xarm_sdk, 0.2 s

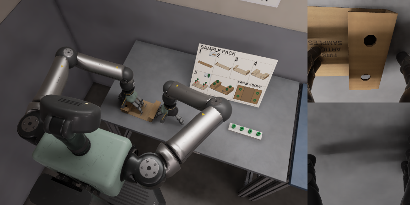R 479 -166 34, -1 0 -100, 7 100 0, 126, tips 0 -76 145, 23 76 146, 0 77 146, -23 75 146. L 496 90 23, 1 7 -100, 8 99 7, 113, tips 0 67 145, 23 -85 140, 0 -63 146, -23 -67 146. Base. Camera -99 -364 1348, 43 21 -88, 36 -93 -5
right.set_servo_cartesian([479.2, -166.0, 34.4, 180.0, -0.4, 175.9])
right.set_gripper_position(850)
right.move_thumb(0.0, -75.7, 144.9)
right.move_index(23.0, 76.2, 145.8)
right.move_middle(0.0, 77.2, 145.5)
right.move_ring(-23.0, 74.7, 146.5)
left.set_servo_cartesian([496.3, 90.4, 23.4, 176.0, 0.0, 175.4])
left.set_gripper_position(762)
left.move_thumb(0.0, 67.4, 144.8)
left.move_index(23.0, -85.1, 139.9)
left.move_middle(0.0, -63.4, 145.9)
left.move_ring(-23.0, -67.2, 146.0)
base.move(0.0, 0.0, 0.0)

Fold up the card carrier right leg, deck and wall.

right.set_servo_cartesian([480.1, -164.8, 35.0, 179.6, -0.5, 175.9])
right.set_gripper_position(847)
right.move_thumb(0.0, -75.2, 144.9)
right.move_index(23.0, 76.5, 145.0)
right.move_middle(0.0, 75.3, 145.8)
right.move_ring(-23.0, 74.2, 146.2)
left.set_servo_cartesian([494.8, 91.5, 12.5, 173.0, -0.2, 175.7])
left.set_gripper_position(791)
left.move_thumb(0.0, 67.4, 145.5)
left.move_index(23.0, -66.7, 146.3)
left.move_middle(0.0, -66.8, 146.7)
left.move_ring(-23.0, -65.4, 147.0)
base.move(0.0, 0.1, 0.0)
